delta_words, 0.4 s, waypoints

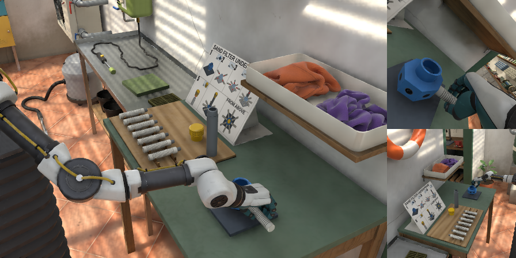R 175 766 787, 26 96 11, 82 -28 49, 18, tips 16 30 124, 21 63 126, 4 63 125, -12 63 121, -28 58 109. Base. Camera 832, 0 53 85, 100 1 0

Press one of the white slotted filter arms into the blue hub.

R right 1 near 3 tipaway 0 close 15t500521493i499485495m500494498r500498499l500500500 B500500500
